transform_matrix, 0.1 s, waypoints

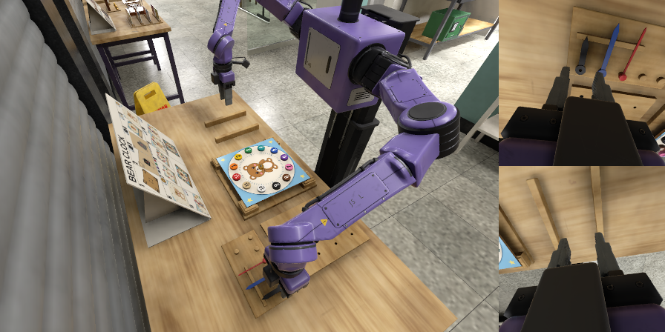R 459 -107 134, 0 0 -100, 17 -99 0, 40. L 515 584 52, 0 0 -100, 16 -99 0, 37. Base. Camera 636 738 646, -21 -65 -73, -95 32 -2
right matrix: 0.986 0.166 0.003 0.459 0.166 -0.986 0.000 -0.107 0.003 0.000 -1.000 0.134; gripper: 0.040
left matrix: 0.986 0.164 0.001 0.515 0.164 -0.986 -0.001 0.584 0.001 0.001 -1.000 0.052; gripper: 0.037
base: 0.000 0.000 0.000

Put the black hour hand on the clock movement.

right matrix: 0.986 0.166 -0.001 0.459 0.166 -0.986 0.006 -0.108 0.000 -0.006 -1.000 0.134
left matrix: 0.986 0.168 0.003 0.515 0.168 -0.986 0.004 0.584 0.004 -0.003 -1.000 0.045; gripper: 0.030
base: 0.000 0.000 -0.001
